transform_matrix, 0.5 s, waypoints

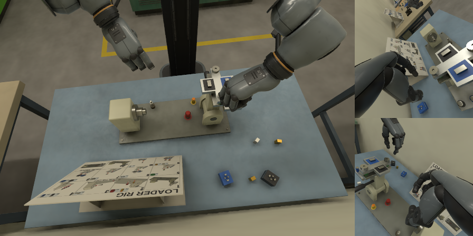R 504 -158 339, -9 25 -96, 95 32 0, 17, tips 17 23 107, 26 69 109, 6 44 75, -13 40 66. L 660 87 307, 11 2 -99, -12 99 0, 20, tips 17 -21 123, 26 -71 125, 6 -44 75, -13 -40 66. Base. Camera 881 -75 752, -40 -1 -92, 10 99 -5
right matrix: -0.303 0.949 -0.087 0.504 0.915 0.316 0.252 -0.158 0.267 -0.003 -0.964 0.339; gripper: 0.017; thumb: 0.017 0.023 0.107; index: 0.026 0.069 0.109; middle: 0.006 0.044 0.075; ring: -0.013 0.040 0.066
left matrix: -0.986 -0.118 0.114 0.660 -0.117 0.993 0.017 0.087 -0.115 0.003 -0.993 0.307; gripper: 0.020; thumb: 0.017 -0.021 0.123; index: 0.026 -0.071 0.125; middle: 0.006 -0.044 0.075; ring: -0.013 -0.040 0.066
base: 0.000 0.000 0.000

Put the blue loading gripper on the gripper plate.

right matrix: -0.312 0.942 -0.125 0.506 0.873 0.336 0.353 -0.152 0.375 0.001 -0.927 0.347; gripper: 0.016; middle: 0.006 0.044 0.074; ring: -0.013 0.040 0.067
left matrix: -0.945 -0.222 0.239 0.715 -0.215 0.975 0.054 0.108 -0.244 -0.001 -0.970 0.303; middle: 0.006 -0.044 0.074
